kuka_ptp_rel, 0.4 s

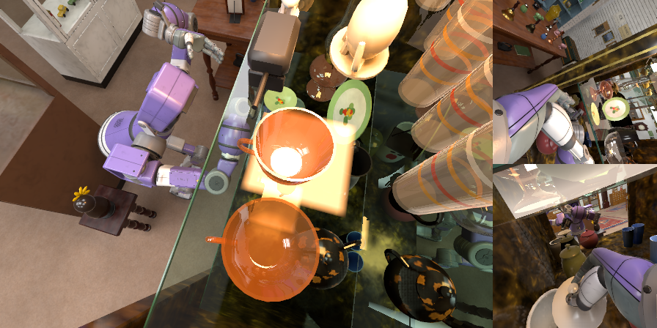R joints 127 -4 -60 92 28 -92 120, 622 200 919, 35 69 -63, 89 -45 0, 9, tips 14 28 124, 16 60 125, 6 45 63, -10 42 56. L joints 76 104 59 137 -67 86 -14, 316 199 1141, 72 -69 0, -63 -66 41, 96, tips 15 12 123, 21 -106 124, 4 -106 125, -13 -107 122. Torso joints 143. Camera 624 -358 1726, -11 34 -93, 96 27 -2

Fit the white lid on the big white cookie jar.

R: PTP_REL {A1 3.40, A2 -2.82, A3 -3.81, A4 -5.77, A5 1.46, A6 2.77, A7 3.16}
R: GRIP(0.0)
L: PTP_REL {A1 -0.03, A2 -0.06, A3 -0.04, A4 0.09, A5 -0.05, A6 -0.02, A7 0.03}
